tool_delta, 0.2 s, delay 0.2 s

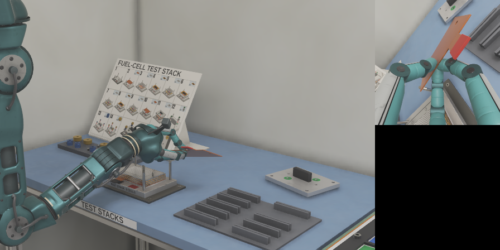R -17 516 1546, 75 37 54, -11 88 -46, 0, tips 0 -9 152, 5 3 151, -5 3 150. Base. Camera 641, 0 27 96, 100 0 0

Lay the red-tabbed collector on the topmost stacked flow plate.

R430495463517497517534t500529481i469482470m529483472 B500500500
